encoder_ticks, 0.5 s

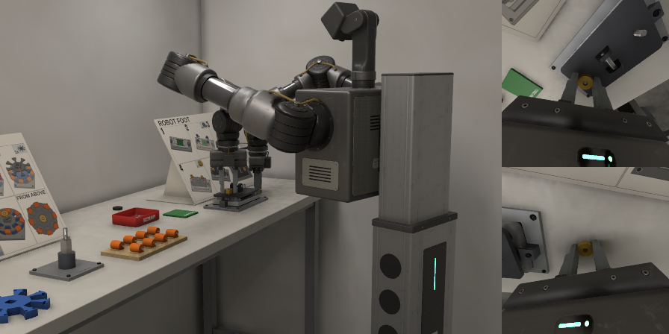R joints 110 9 -126 88 -58 21 -50, 567 -117 14, 0 0 -100, 63 -78 0, 26. L joints 111 12 -110 107 -69 15 145, 482 92 57, 0 0 -100, -62 -78 0, 27. Torso joints 650. Base. Camera -976 1394 430, 71 -68 -15, -69 -72 -1
3304,2145,614,3054,1393,2286,1485,26,3315,2188,793,3266,1260,2223,3702,27,650,0,0,2048

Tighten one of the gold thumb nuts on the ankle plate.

3305,2145,614,3053,1393,2287,1484,0,3352,2175,734,3273,1326,2241,3102,0,649,0,0,2048
